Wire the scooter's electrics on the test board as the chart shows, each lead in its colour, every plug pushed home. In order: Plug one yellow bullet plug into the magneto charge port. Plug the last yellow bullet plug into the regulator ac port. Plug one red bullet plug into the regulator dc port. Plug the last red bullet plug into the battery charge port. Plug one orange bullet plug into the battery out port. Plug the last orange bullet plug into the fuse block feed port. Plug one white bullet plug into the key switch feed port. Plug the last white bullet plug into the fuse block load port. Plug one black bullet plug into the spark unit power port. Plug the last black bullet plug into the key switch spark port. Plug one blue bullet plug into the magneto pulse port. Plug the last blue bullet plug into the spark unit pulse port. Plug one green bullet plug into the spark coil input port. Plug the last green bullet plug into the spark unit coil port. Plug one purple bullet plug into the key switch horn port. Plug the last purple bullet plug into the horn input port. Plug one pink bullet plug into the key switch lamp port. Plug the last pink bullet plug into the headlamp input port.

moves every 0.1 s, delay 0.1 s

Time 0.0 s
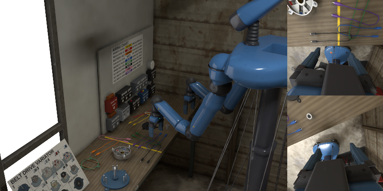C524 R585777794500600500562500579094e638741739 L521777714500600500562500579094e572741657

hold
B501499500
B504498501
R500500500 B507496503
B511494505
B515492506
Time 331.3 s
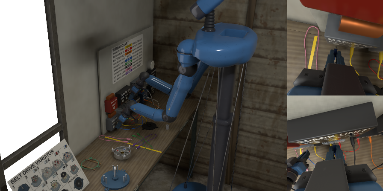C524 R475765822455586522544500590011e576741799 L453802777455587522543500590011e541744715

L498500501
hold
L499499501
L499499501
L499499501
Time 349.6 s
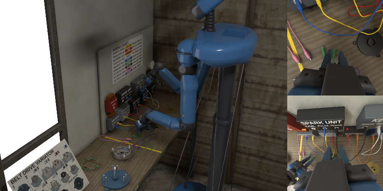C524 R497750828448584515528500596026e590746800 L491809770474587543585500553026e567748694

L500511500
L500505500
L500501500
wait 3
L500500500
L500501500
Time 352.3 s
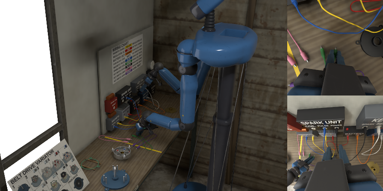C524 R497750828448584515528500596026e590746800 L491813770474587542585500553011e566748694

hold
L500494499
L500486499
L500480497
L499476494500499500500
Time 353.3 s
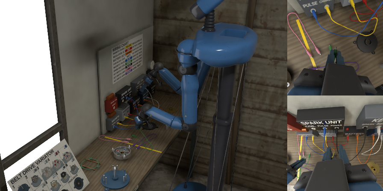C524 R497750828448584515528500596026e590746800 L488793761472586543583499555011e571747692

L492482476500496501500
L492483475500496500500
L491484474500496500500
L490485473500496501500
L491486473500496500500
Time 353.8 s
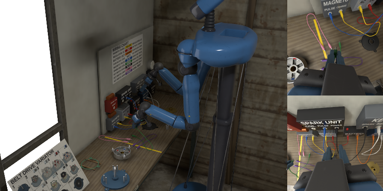C524 R497750828448584515528500596026e590746800 L483784747468585541579500561011e575747692

L491488473500495500500
L491488472500495501500
L491489471500495500500
L491490471500494500500
L491490471500494501500
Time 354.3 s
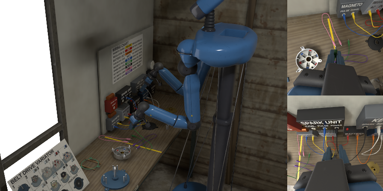C524 R497750828448584515528500596026e590746800 L479778731464585539573499569011e576747695

L491490471500494501500
L491491471500494500500
L491491470500494500500
L491492469500494500500
L491492469500493501500
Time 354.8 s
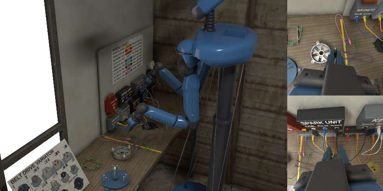C524 R497750828448584515528500596026e590746800 L474773714460584535565499576011e574747698

L492493470500493501500
L492493470500493500500
L492494469500492500500
L493494468500492501500
L494494468500492501500
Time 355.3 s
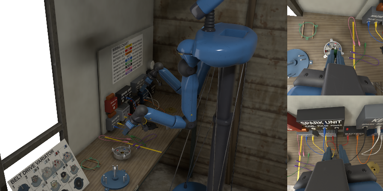C524 R497750828448584515528500596026e590746800 L470769697454584530553499585011e569748699

L494494468500492501500
L494494468500492501500
L495494469500492501500
L495493469500492502500
L495493468500492502500
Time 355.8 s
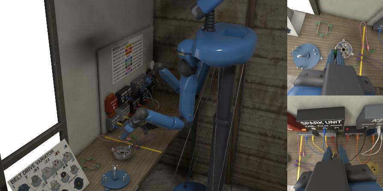C524 R497750828448584515528500596026e590746800 L467765679448582523540500592011e564748698

L497493468501492501500
L498493468501492501500
L499492468500493502500
L500491468500493502500
L500491469500492502500
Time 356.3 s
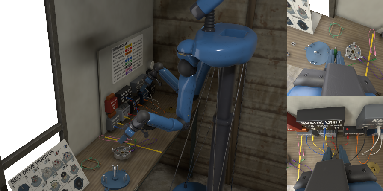C524 R497750828448584515528500596026e590746800 L466761661442580516526499596011e559748694

L500491469500492502500
L501491469500493502500
L502491469500493502500
L502491472500494502500
L503493476500495502500
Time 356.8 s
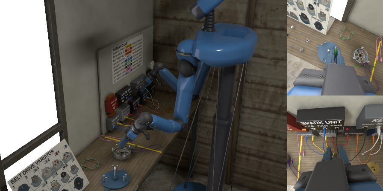C524 R497750828448584515528500596026e590746800 L467756645437578509513499599011e554747689

L502495482500496502500
L502496488500497501500
L501497494
L500499498
hold
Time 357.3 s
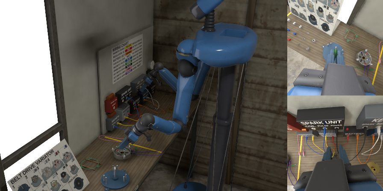C524 R497750828448584515528500596026e590746800 L467755639436576506509500600011e553747687

hold
hold
hold
hold
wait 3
L498495504500501502500
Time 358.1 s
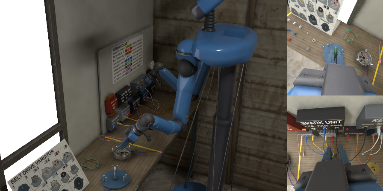C524 R497750828448584515528500596026e590746800 L467755639436576506509500600011e553747687

L494489508501502505500
L491484513501504507500
L489481518501506509500
L488478522502507510500
L488476525502508510500
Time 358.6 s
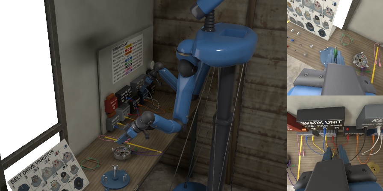C524 R497750828448584515528500596026e590746800 L463747645428568512516500599011e554747688

L488477527502509508500
L489480529502510506500
L490481530502511505500
L491482530502511505500
L492483531502511504500
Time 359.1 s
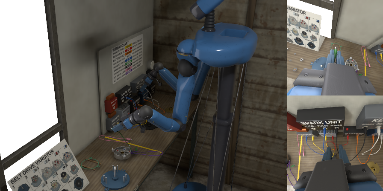C524 R497750828448584515528500596026e590746800 L457736661423558528534500594011e551747688

L494484533501512503500
L495485534501512503500
L495485533502512503500
L497485533502512503500
L499486533502511503500
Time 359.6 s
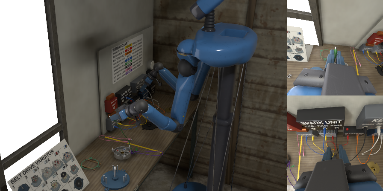C524 R497750828448584515528500596026e590746800 L453727679428552546554500584011e547746687

L500486533503510503500
L501485534503510503500
L504486535502510502500
L505488534502510502500
L505488534503510503500
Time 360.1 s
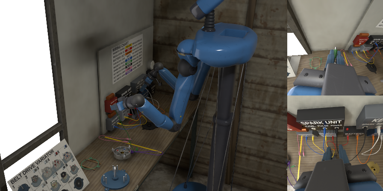C524 R497750828448584515528500596026e590746800 L454720698436547561569500572011e545746689

L506488534503509502500
L506488534502509502500
L506488533503509502500
L507487532503508502500
L507485532504508503500
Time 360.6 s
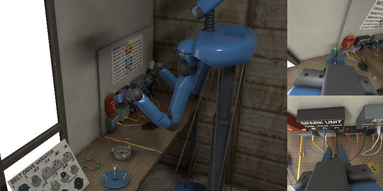C524 R497750828448584515528500596026e590746800 L457713717446541573580499559011e542745691

L506483531504509503500
L505481530505509503500
L504478529506508503500
L503476527507508503500
L503474525506507503500
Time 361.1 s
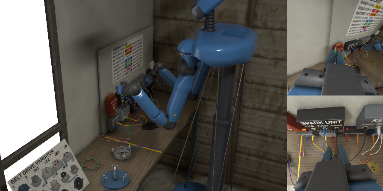C524 R497750828448584515528500596026e590746800 L459703734456531584589500546011e536744693

L502472523506505503500
L500470520506502503500
L499470518506500502500
L499469517505499502500
L498468515504498502500
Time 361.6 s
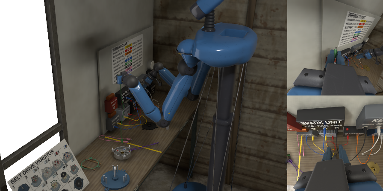C524 R497750828448584515528500596026e590746800 L459687746460520590591499541011e527741696

L497470511504497502500
L497474508503496502500
L497480506502496501500
L498486503
L499493501501499501500
